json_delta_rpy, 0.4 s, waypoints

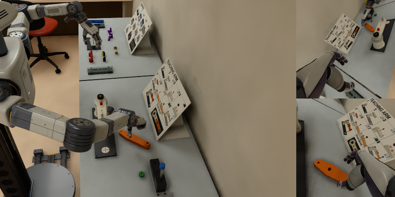R 604 -108 76, -1 0 -100, 68 73 0, 66, tips 14 6 124, 24 88 125, 6 87 126, -10 40 66, -22 39 60. L 422 410 305, 0 0 -100, -82 58 0, 65, tips 15 -7 125, 24 -87 126, 7 -87 126, -10 -41 66, -22 -39 60. Base. Camera 430 -1038 1119, 18 73 -65, 98 -20 6

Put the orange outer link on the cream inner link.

{"right": {"position": {"x": -1.6, "y": -5.6, "z": -55.8}, "rotation": {"roll": 0.2, "pitch": -0.1, "yaw": 0.6}, "grip": 0.68, "thumb": {"thumb_x": 0.1, "thumb_y": 0.1, "thumb_z": 0.0}, "index": {"index_x": -0.1, "index_y": 0.1, "index_z": 0.5}, "middle": {"middle_x": 0.0, "middle_y": 0.2, "middle_z": 0.0}, "ring": {"ring_x": -0.1, "ring_y": -0.1, "ring_z": 0.0}, "little": {"little_x": 0.3, "little_y": 0.0, "little_z": 0.0}}, "left": {"position": {"x": -0.7, "y": 0.3, "z": 0.0}, "thumb": {"thumb_x": 0.2, "thumb_y": -0.2, "thumb_z": 0.0}, "index": {"index_x": 0.0, "index_y": -0.2, "index_z": 0.0}, "middle": {"middle_x": -0.1, "middle_y": -0.9, "middle_z": 0.0}, "ring": {"ring_x": 0.0, "ring_y": 0.0, "ring_z": -0.3}, "little": {"little_x": 0.3, "little_y": 0.4, "little_z": -0.3}}}
